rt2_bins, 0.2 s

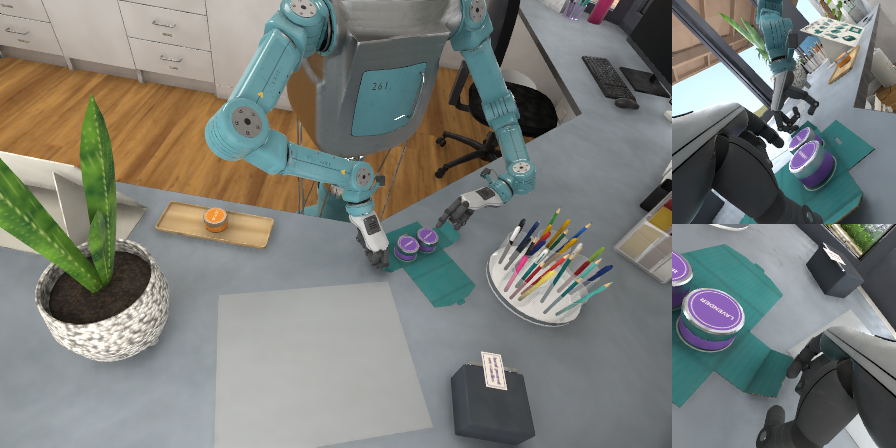R 424 -187 18, -6 6 -100, 100 1 -6, 22, tips 16 21 106, 16 74 108, 6 44 75. L 447 43 60, 1 -49 -87, -1 87 -49, 56, tips 15 2 124, 15 -94 125, 6 -44 74. Base. Camera 851 -627 773, -54 40 -74, 48 87 12

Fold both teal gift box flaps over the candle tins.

0 128 131 130 138 128 128 198 128 128 128 128 127 128 128 128 128 128 126 131 128 128 128 134 128 126 128 128 128 128 128 128 128 128 128 128
